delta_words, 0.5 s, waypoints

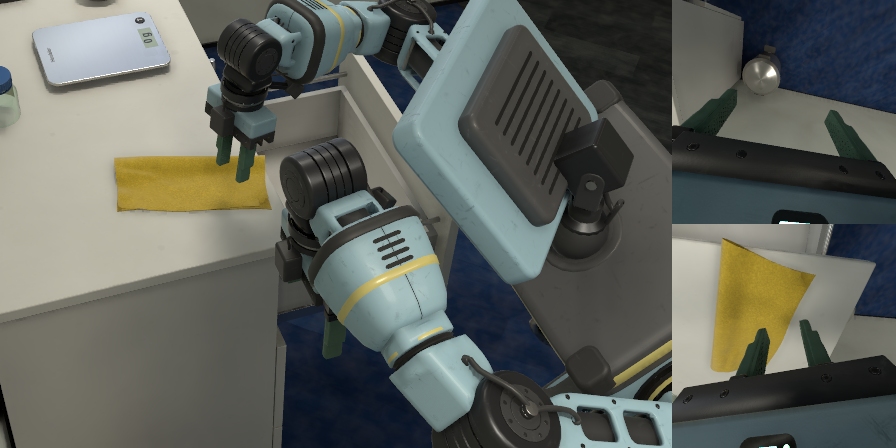R -84 1170 1279, -11 99 -9, 66 0 -76, 39. L 37 994 847, 0 100 0, 37 0 -93, 110. Camera 2064, 5 71 70, 100 -6 0

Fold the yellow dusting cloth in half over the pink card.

R right 11 down 1 away 3 ccw 5 L right 0
